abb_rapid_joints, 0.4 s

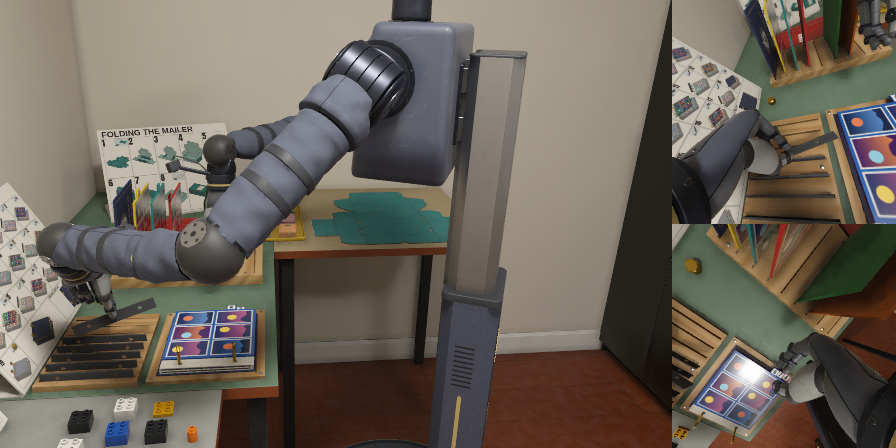R joints 58 16 -82 90 67 -81 135, 438 66 136, -33 66 -67, 31 -60 -74, 17, tips 15 31 125, 24 63 125, 6 63 125, -10 41 64, -22 40 58. L joints 31 41 -35 69 84 -64 -41, 543 281 80, -21 -16 -96, -70 71 4, 0, tips 15 -40 124, 17 -53 126, 6 -44 67, -10 -40 60, -21 -40 54. Torso joints 810. Base. Camera -174 1056 631, 30 -89 -35, -94 -33 2
T_ROB_R: MoveAbsJ [57.9,15.8,-81.7,89.8,66.6,-80.9,134.6], vmax, fine, tool0;
T_ROB_R: g_MoveTo 17.4;
T_ROB_R: Set_thumb [14.8,30.9,124.9];
T_ROB_R: Set_index [23.6,63.3,125.2];
T_ROB_R: Set_middle [5.8,63.3,125.4];
T_ROB_R: Set_ring [-10.2,41.2,64.0];
T_ROB_R: Set_little [-21.9,39.7,58.3];
T_ROB_L: MoveAbsJ [31.4,41.1,-34.6,69.1,84.1,-63.9,-40.8], vmax, fine, tool0;
T_ROB_L: g_MoveTo 0.0;
T_ROB_L: Set_thumb [14.7,-39.7,124.1];
T_ROB_L: Set_index [17.2,-53.1,125.7];
T_ROB_L: Set_middle [6.1,-43.6,67.0];
T_ROB_L: Set_ring [-9.5,-40.0,59.6];
T_ROB_L: Set_little [-20.8,-40.4,54.1];
Set_torso [810.4];
Set_base [0.0,0.0,0.0];

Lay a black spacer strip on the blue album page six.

T_ROB_R: MoveAbsJ [58.8,16.6,-80.6,91.1,67.7,-82.2,135.1], vmax, fine, tool0;
T_ROB_R: g_MoveTo 17.7;
T_ROB_R: Set_thumb [14.8,31.0,124.9];
T_ROB_R: Set_index [24.0,63.3,125.3];
T_ROB_R: Set_middle [5.8,63.2,124.7];
T_ROB_R: Set_ring [-10.2,41.2,65.0];
T_ROB_R: Set_little [-20.7,38.6,59.8];
T_ROB_L: MoveAbsJ [22.2,50.0,-27.8,77.3,91.1,-65.5,-5.4], vmax, fine, tool0;
T_ROB_L: Set_thumb [15.8,-47.4,121.7];
T_ROB_L: Set_index [18.2,-45.5,123.2];
T_ROB_L: Set_middle [6.1,-44.6,63.2];
T_ROB_L: Set_ring [-9.5,-41.0,56.6];
T_ROB_L: Set_little [-21.2,-41.1,50.9];
